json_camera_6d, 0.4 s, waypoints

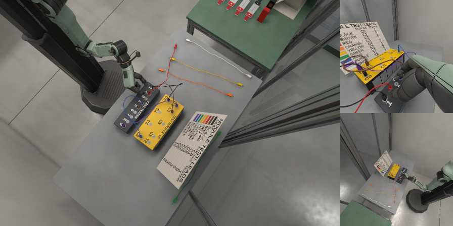R -153 -148 1220, 59 34 73, -28 94 -21, 15, tips 19 32 149, 20 80 150, 8 52 89, -13 48 80. Base. Camera 1289, 0 -22 -98
{"arm": {"position": [-0.153, -0.148, 1.220], "rotation": [0.760, 0.081, -0.645, -0.277, 0.938, -0.209], "gripper": 0.015, "thumb": [0.019, 0.032, 0.149], "index": [0.020, 0.080, 0.150], "middle": [0.008, 0.052, 0.089], "ring": [-0.013, 0.048, 0.080]}, "base": [0.000, 0.000, 0.000]}

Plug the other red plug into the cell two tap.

{"arm": {"position": [-0.120, -0.197, 1.205], "rotation": [0.819, -0.075, -0.569, -0.038, 0.982, -0.184], "gripper": 0.016, "thumb": [0.020, 0.031, 0.149], "index": [0.020, 0.080, 0.150], "middle": [0.008, 0.052, 0.089], "ring": [-0.014, 0.048, 0.080]}, "base": [0.000, 0.000, 0.000]}
